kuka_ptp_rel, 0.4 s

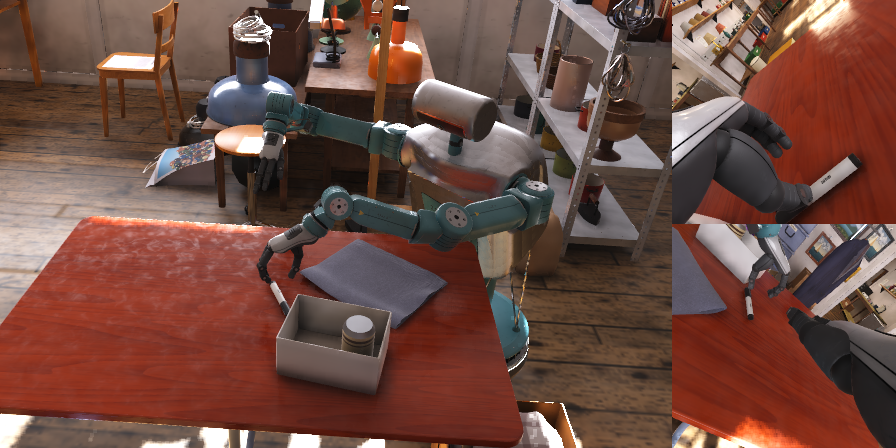R joints 121 65 -64 101 95 -73 3, 640 -290 882, 12 8 -99, 81 57 14, 28, tips 55 104 74, 27 143 97, 4 150 107. L joints 118 -4 -61 39 51 -65 21, 824 -19 816, 14 -4 -99, -93 34 -14, 45, tips 15 -17 124, 21 -77 125, 4 -77 125. Torso joints 11. Camera 1559 921 1684, -59 -61 -52, -74 67 5

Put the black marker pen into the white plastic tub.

R: PTP_REL {A1 0.15, A2 0.02, A3 0.09, A4 0.07, A5 0.04, A6 -0.14, A7 0.08}
R: GRIP(27.9)
L: PTP_REL {A1 -0.32, A2 0.10, A3 -9.96, A4 -2.52, A5 7.83, A6 4.43, A7 0.98}
